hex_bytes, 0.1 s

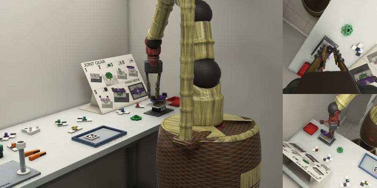R 56 489 1893, -1 100 0, -100 -1 -5, 23. Camera 599, 0 25 97, 100 1 0

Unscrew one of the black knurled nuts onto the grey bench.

8008057F07FC8047F2E58
